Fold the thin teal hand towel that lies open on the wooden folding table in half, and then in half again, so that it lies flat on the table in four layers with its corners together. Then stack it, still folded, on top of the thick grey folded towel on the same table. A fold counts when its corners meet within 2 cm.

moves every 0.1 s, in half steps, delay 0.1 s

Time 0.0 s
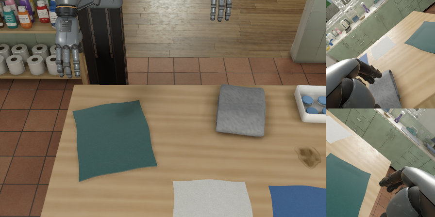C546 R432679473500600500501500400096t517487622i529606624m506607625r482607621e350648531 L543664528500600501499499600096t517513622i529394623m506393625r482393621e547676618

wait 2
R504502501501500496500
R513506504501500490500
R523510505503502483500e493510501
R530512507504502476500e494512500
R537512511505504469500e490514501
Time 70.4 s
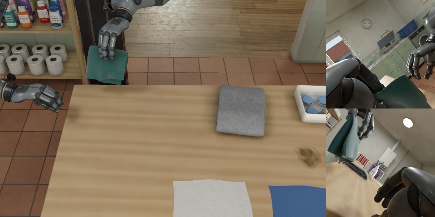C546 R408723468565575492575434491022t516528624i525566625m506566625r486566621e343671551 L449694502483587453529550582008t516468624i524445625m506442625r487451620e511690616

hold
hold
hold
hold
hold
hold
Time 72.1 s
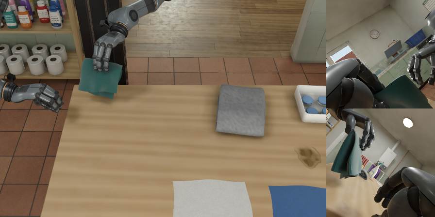C546 R408723468566575492575434491022t516528624i525566625m506566625r486566621e343671551 L444703495478576439526565571008t516467624i524445626m506442625r487451620e497695621

L507556518493500501500
L513552530492500503500
L516548538490500504500
L517546542489500506500
L517544542486500506500
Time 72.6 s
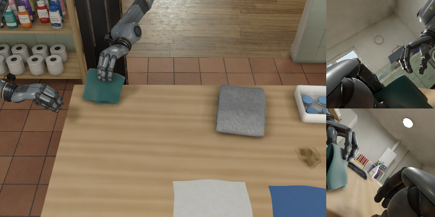C546 R408723468566575492575434491022t516528624i525566625m506566625r486566621e343671551 L445718501475569433524572565008t516467624i524444626m506441625r487450620e485694632

L516542541483500506500
L516538538482500507500
L513532532482500507500
L511524525483500506500
L509522520486500506500
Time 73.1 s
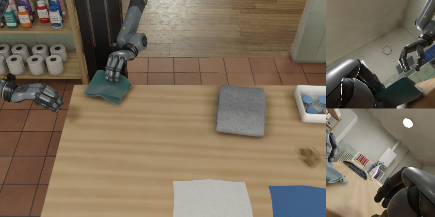C546 R408723468566575492575434491022t516528624i525566625m506566625r486566621e343671551 L449728511471556422520583552008t516467624i524444626m506441626r487450621e477691641

L509520517487500507500
L504516510493500504500e504502496
Le507500499
L501510501
hold
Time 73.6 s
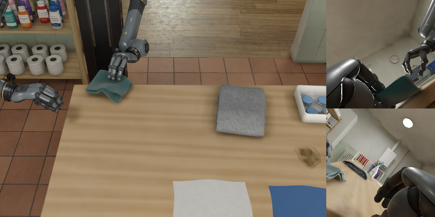C546 R408723468566575492575434491022t516528624i525566625m506566625r486566621e343671551 L450730514469546417516589543008t516466624i524443626m506440626r487449621e476691641

L501508501
L501486499e514496508
L500458494e523492514
L500430489e520490517
L498414484e516492515
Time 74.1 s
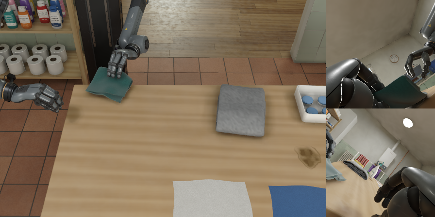C546 R408723468566575492575434491022t516528624i525566625m506566625r486566621e343671551 L450724514469547417516588544008t516466623i524443626m506440626r487450621e478690642

L501410476506498497500
L503410463513496496500
L505418449518494493500
L507432436523494491500
L501450425521494493500
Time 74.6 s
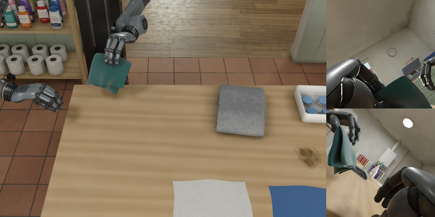C546 R408723468566575492575434491022t516528624i525566625m506566625r486566621e343671551 L452702504474558423518582555008t516466624i524444626m506440626r487450621e484691641

L491470415517496494500
L482488410513498496500
L475504411506498497500
L473510411503498497500e480512407
L473512414
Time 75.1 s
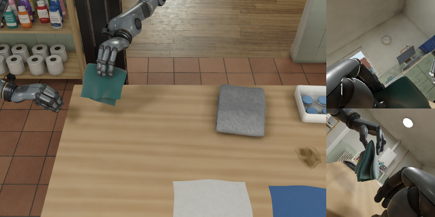C546 R408723468565575492575434491022t516528624i525566625m506566625r486566621e343671551 L448697480479568430520573565008t516467624i524444626m506441625r487450620e489697615

L477512424503500500500
L481510439503500500500
L487506465
hold
L500500500
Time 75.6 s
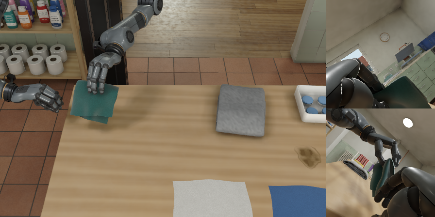C546 R408723468565575492575434491022t516528624i525566625m506566625r486566621e343671551 L443700464479570431520572567008t516467624i524444626m506441625r487450620e485698596

hold
hold
hold
hold
hold
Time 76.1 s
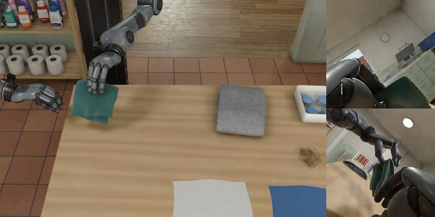C546 R408723468566575492575434491022t516528624i525566625m506566625r486566621e343671551 L443700464479569431520572566008t516467624i524444626m506441625r487450620e485698596

hold
hold
hold
hold
hold
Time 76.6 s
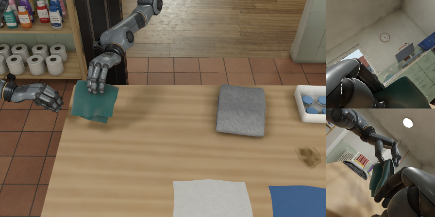C546 R408723468566575492575434491022t516528624i525566625m506566625r486566621e343671551 L443700464479569431520572566008t516467624i524444626m506441625r487450620e485698596

hold
hold
hold
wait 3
L504520516
L510540532497500500500
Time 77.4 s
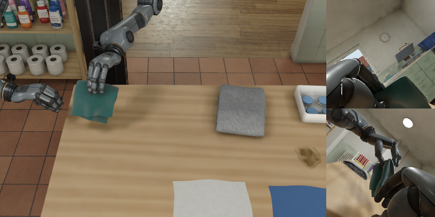C546 R408723468566575492575434491022t516528624i525566625m506566625r486566621e343671551 L443700465479569431520572566008t516467624i524444626m506441625r487450620e485698596

L514542545496500501500
L516536549496500501500
L516532552496500501500
L517532554496500501500
L517532554496500501500
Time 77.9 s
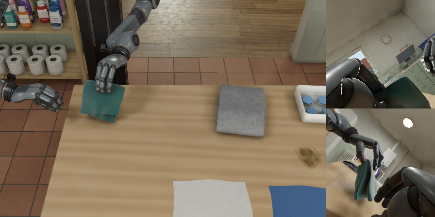C546 R408723468566575492575434491022t516528624i525566625m506566625r486566621e343671551 L447711478478566428519575564008t516467624i524444626m506441625r487450620e482699611

L517530554496500501500
L516530555496500501500
L517532554496500501500
L517532554494500503500
L517530554494500503500
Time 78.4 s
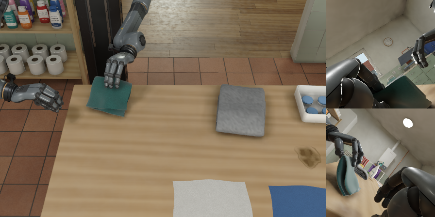C546 R408723468566575492575434491022t516528624i525566625m506566625r486566621e343671551 L452719493478563426518578560008t516467624i524444626m506441625r487450620e480696626

L517532554493500501500
L517532554492500503500
L517530556490500504500
L517528554487500504500
L516526549487500504500
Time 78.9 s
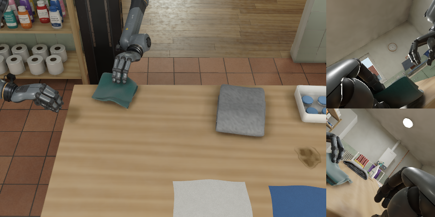C546 R408723468566575492575434491022t516528624i525566625m506566625r486566621e343671551 L456727508476556421516583553008t516467624i524444626m506441625r487450621e477692639

L513522541489500503500
L509516523493500501500
hold
hold
hold
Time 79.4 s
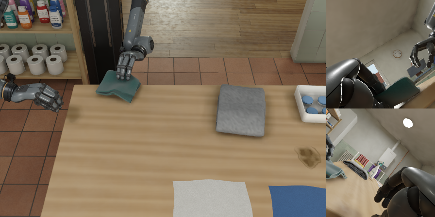C546 R408723468566575492575434491022t516528624i525566625m506566625r486566621e343671551 L459730515475549416515587546008t516467624i524444626m506441626r487449621e476690643

hold
L500508500e510502499
L500510500501500501500t504476492i499515494m500509496r500501499e514502497
L500512500500500503500t502491497i500502497m500501498r499493500e513502496
L501512499t501496500i500499499m500502499e510502493
L500510497t501504500i501493499m500496499r499491499
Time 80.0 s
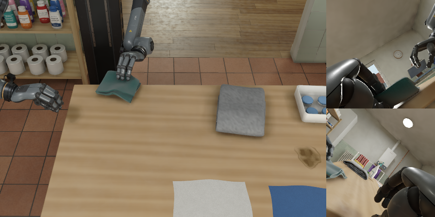C546 R408723468566575492575434491022t516528624i525566625m506566625r486566621e343671551 L459730515475547416514588545010t516467624i524442626m506439626r487446621e478690643

L500506497501500499500t502511500i501488499m500491499r499489499
L500506497t502519499i502482498m500484498r498483499
Lt501527498i502478497m500479498r498479500
Lt501530497i501484499m500479498r498482500
Lt500514499i501494501m500491500r499490501
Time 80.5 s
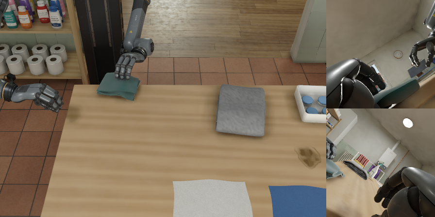C546 R408723468566575492575434491022t516528624i525566625m506566625r486566621e343671551 L459732515475548416514588546045t518483623i527421624m506422624r485424620e479690642

Lt499500501m500500501
Lt499494502
Lt499495501m500503501r500501500
hold
Lt500499500
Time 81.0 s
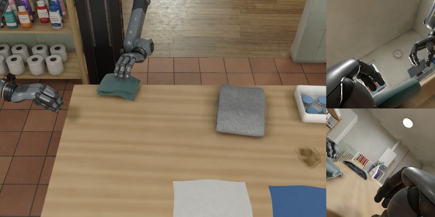C546 R408723468566575492575434491022t516528624i525566625m506566625r486566621e343671551 L459732515475548416514588546062t517493623i527415625m506414624r484414621e479690642

hold
L500498503
L501498504e511498506
L503498508e516496507
L503498514e514494511
L504496521503500500500
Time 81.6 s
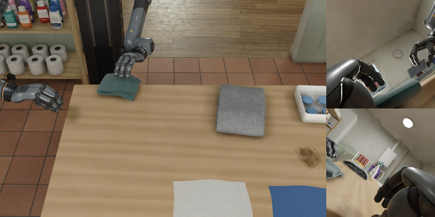C546 R408723468566575492575434491022t516528624i525566625m506566625r486566621e343671551 L459731516475548416514588546061t517492623i527415625m506415625r484415621e481690643

L509494528506500500500
L510488532510500496500
L510484535514500494500
L509474531520500494500
L506464523524500493500
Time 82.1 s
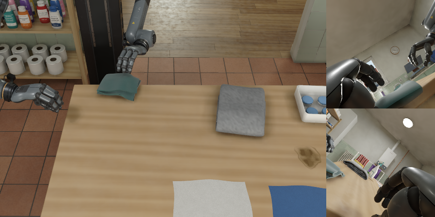C546 R408723468566575492575434491022t516528624i525566625m506566625r486566621e343672551 L461729523476555420516584552061t517492623i527415625m506415625r484415621e483685651

L503460511525502491500
L500464503524502493500
L500478500516500496500
L500492500
hold
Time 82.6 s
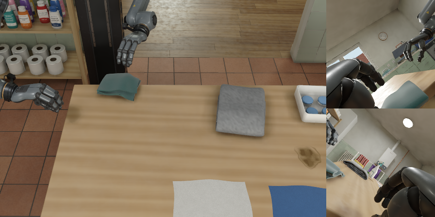C546 R408723468566575492575434491022t516528624i525566625m506566625r486566621e343672551 L462721527480572433521570569060t517492623i527415625m506415625r484415621e489679658

hold
L499478501504500499500t500497500i500502500m500501500r500501500
L496456501511500497500t500492500i500504500m500502500r500504500
L491460492520498494500t500495500i500505500m500504500
L487472482527498493500t500494500m500503500r501506500
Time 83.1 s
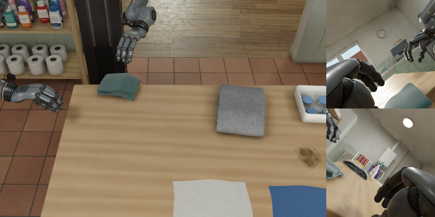C546 R408723468566575492575434491022t516528624i525566625m506566625r486566621e343672551 L462716527481575436522567571056t517489623i527417625m506416625r484416621e491677659

L486480477530498490500t500499500r500502500
L487484476531498488500t500496500i500505500m500505500r500505500
L486494475531496491500m500505500r500505500
L483504472531496491500t500496500i500505500m500505500
L483510472531496491500t500497500i500505500m500505500r500504500
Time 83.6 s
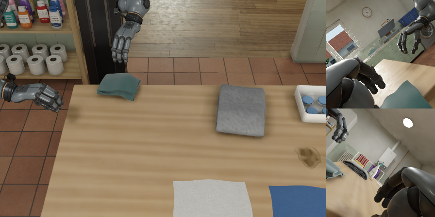C546 R408723468565575492575434491022t516528624i525566625m506566625r486566621e343672551 L459712522489591459523542587044t517483623i526423625m506422625r485424621e499684646

L481512470531496491500t500497500i500505500m500505500r500505500
L483512469532496490500t500497500i500505500m500505500
L484512470531496491500t500496500i500505500m500505500r500505500
L483512469532496493500t500496500m500505500
L483514469532496493500t500496500i500504500m500505500r500504500
